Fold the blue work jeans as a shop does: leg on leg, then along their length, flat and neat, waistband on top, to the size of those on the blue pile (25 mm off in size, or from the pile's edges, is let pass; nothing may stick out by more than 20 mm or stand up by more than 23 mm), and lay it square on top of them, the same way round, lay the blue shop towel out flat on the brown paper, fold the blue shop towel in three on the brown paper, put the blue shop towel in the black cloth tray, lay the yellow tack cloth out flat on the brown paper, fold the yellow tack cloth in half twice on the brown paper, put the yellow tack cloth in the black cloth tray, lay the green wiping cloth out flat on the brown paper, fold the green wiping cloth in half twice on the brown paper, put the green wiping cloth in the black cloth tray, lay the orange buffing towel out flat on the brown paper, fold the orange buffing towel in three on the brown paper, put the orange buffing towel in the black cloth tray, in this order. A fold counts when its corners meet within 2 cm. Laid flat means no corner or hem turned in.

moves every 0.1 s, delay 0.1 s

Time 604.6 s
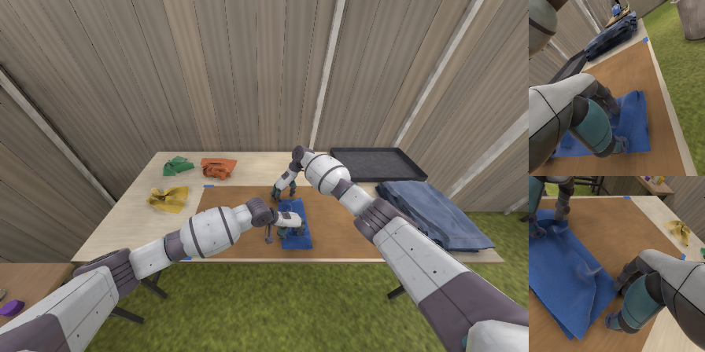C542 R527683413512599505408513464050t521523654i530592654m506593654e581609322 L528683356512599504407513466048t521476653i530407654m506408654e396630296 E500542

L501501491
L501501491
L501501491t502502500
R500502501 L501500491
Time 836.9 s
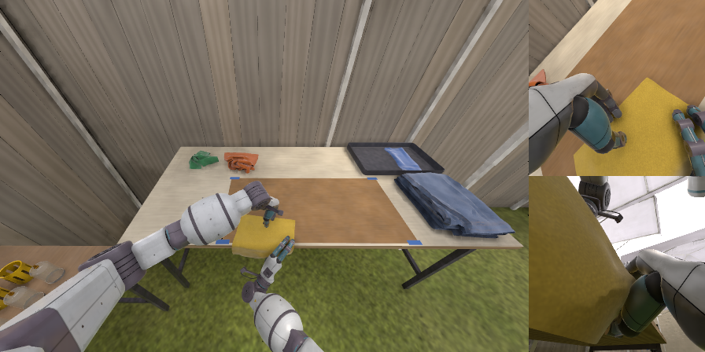C542 R522698353561497579521404480071t522514653i530601655m506608655e544664241 L504681373492598484458482411030t521467653i530417654m506417654e398628299 E500542

L500501500500500500500
hold
L500503501
L500506501
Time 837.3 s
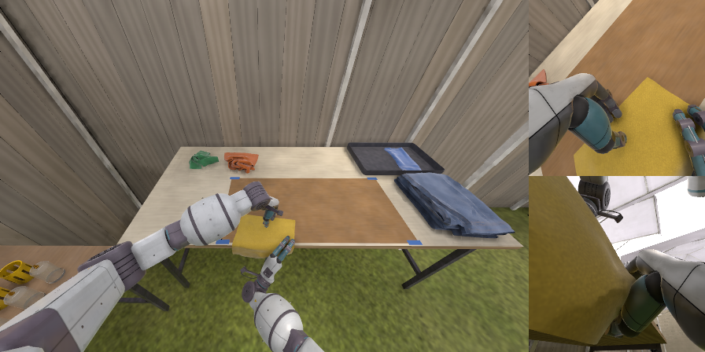C542 R522698353561497579521404480071t522514653i530601655m506608655e544664242 L504681373492598484458482411030t521467653i530417654m506417654e398628299 E500542

L500507500
L500506500
L500504501
hold
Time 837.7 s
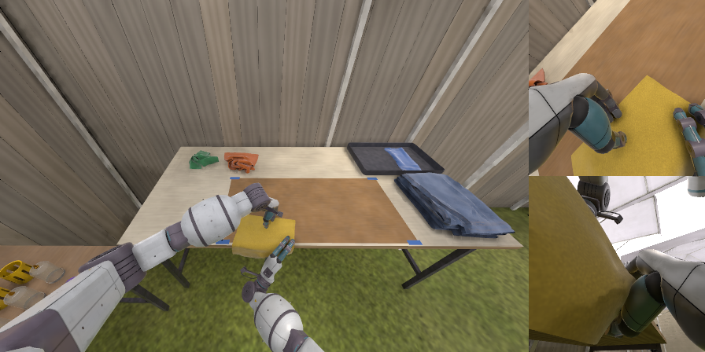C542 R522698353561497579521404480071t522514653i530601655m506608655e544665242 L504683374492598484458482411029t521467653i530417654m506417654e398629299 E500542

L500502500
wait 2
R500498500 Li500498501
R500494500
R499492500
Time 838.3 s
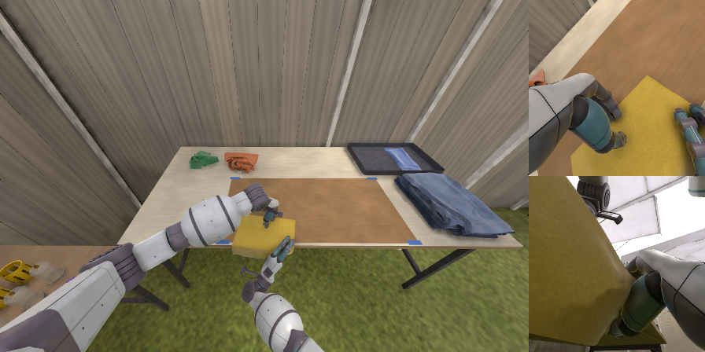C542 R523697353561497579521404480069t522514653i530601655m506606655e545665241 L504683374493599484458483411029t521467653i530418654m506417654e398629299 E500542

R499492500 Li500497501
Rt500498500i500503500m500501500
Rt500497500i500504500m500502500
Li500496501
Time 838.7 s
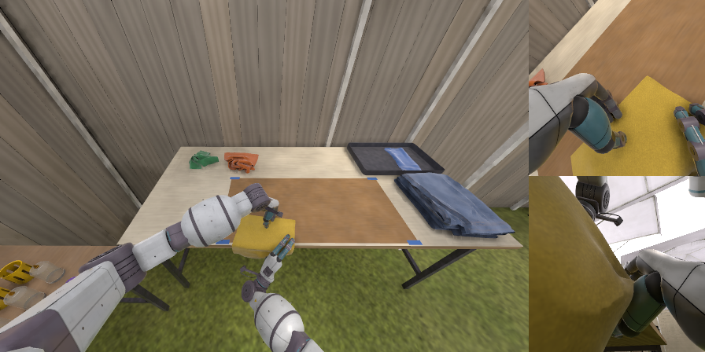C542 R522694353561498579522404480069t521513653i530602655m506603654e546665240 L504683374493599485458483411029t521467653i530418655m506417654e398629299 E500542

hold
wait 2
R500499499
R500499498 Li500495500
hold
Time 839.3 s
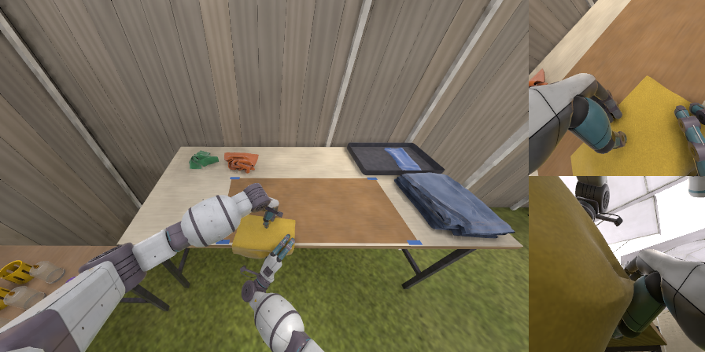C542 R522694353561497579522404480073t521511653i530605655m506605654e546665240 L504683374493599484457483411029t521467653i530418655m506417654e398629299 E500542

hold
R500500500
Li500496501
R500500498
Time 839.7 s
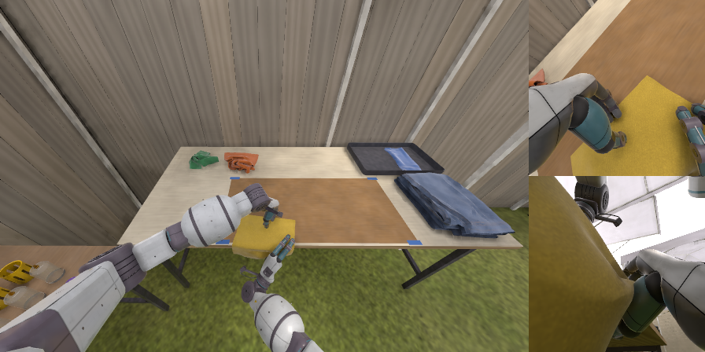C542 R522694352561497579522404480073t521511653i530605655m506605654e546665239 L504683374493599484457483411030t521467653i530417654m506417654e398629299 E500542

R499499491
R497499482
R497499477
R497499477 Li500497502
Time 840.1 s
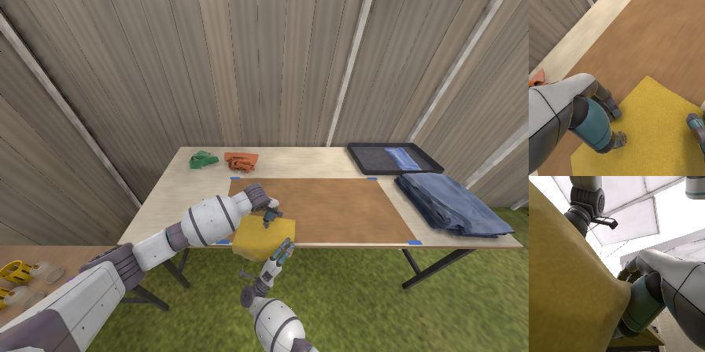C542 R521694347561498580522404480073t521511653i530605655m506605654e547665236 L504683374493599484457483411030t521467653i530417654m506417654e398629299 E500542

R497499478
R497499478
R497499478
R498499480500500500500
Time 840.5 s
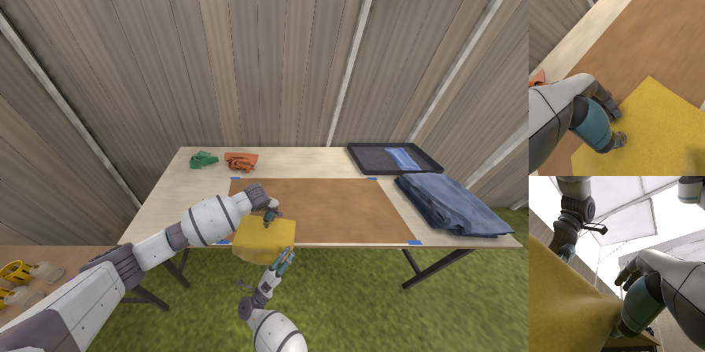C542 R520693337561498580522404481073t521511653i530605655m506605654e550666228 L504683374493599485457483411029t521467653i530417655m506417654e398629299 E500542

R499499488 Li501496500
R500500496
hold
hold
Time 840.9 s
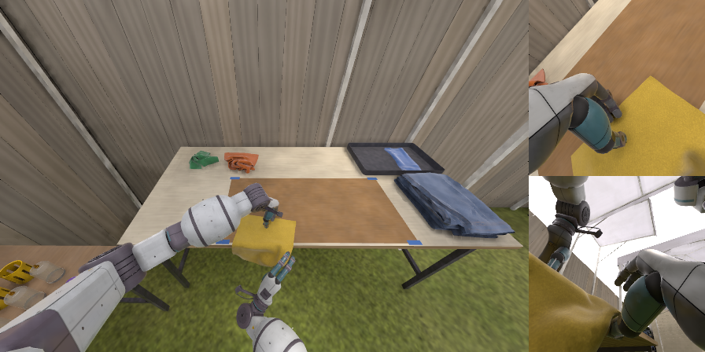C542 R519693332560498580522404481073t521511653i530605655m506605654e551666224 L504683374493599485458483411030t521467653i530417655m506417654e398629299 E500542

hold
Li500496501
hold
hold
hold
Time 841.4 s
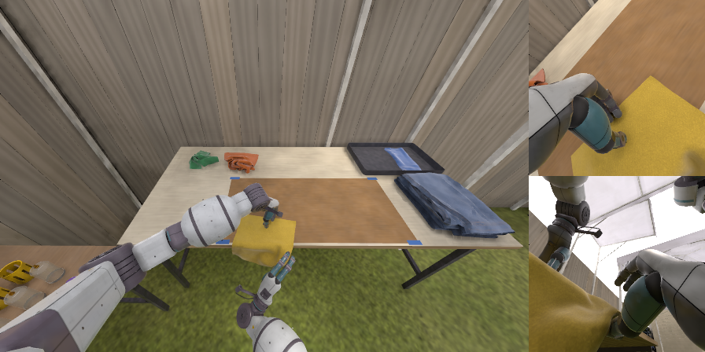C542 R519693332561498580522404480073t521511653i530605655m506605654e551666224 L504683374493599485458483411030t521467653i530417655m506417654e398629299 E500542

Li500497500
R500500499 L500503502
R502501498 L500503507500498501500
R503501496 L500502512i499496501
R504501496 L500502514499498500500
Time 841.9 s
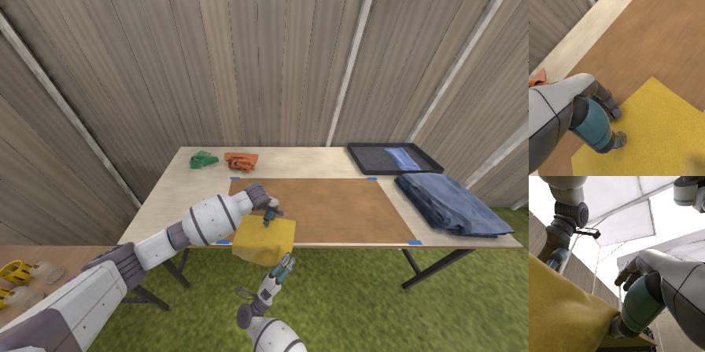C542 R520693332561498580522404480073t521511653i530605655m506605654e551666224 L504683376493599485459483410029t521467653i530418654m506417654e399629299 E500542

R503502496 L499502515499497500500
R503502495 L499502515500497500500
R503502495 L499502514i500495502
R503501496 L499502514500498501500
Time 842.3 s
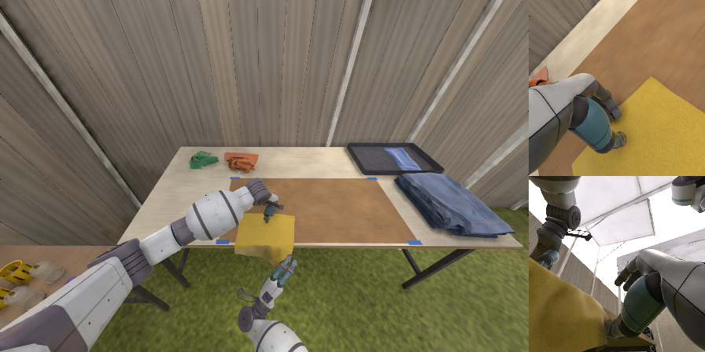C542 R521693330561498580522404481073t521511653i530605655m506605654e553666222 L504683382494598484462482409029t521467653i529418654m506417654e402628302 E500542

R503501496e500500494 L499502514500497501500
R504502496 L499503514500497501500
R503502497 L499503512500498500500i501494501
L499503508
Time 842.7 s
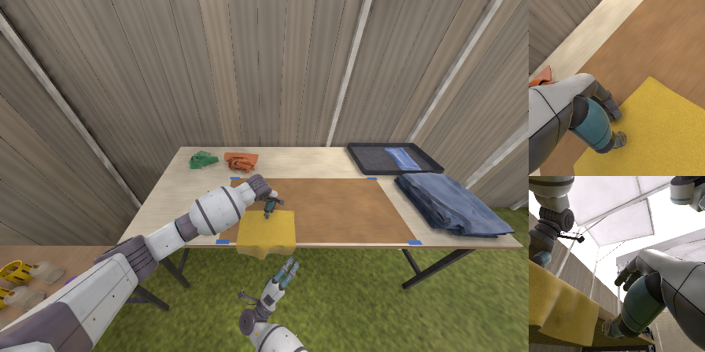C542 R523694328561498580522404480073t521511653i530605655m506605654e553666220 L504683388494598483465482408029t521467653i529419655m506417654e405627304 E500542

hold
R500500500 L500502501500499501500i500493501
Li500492501
hold
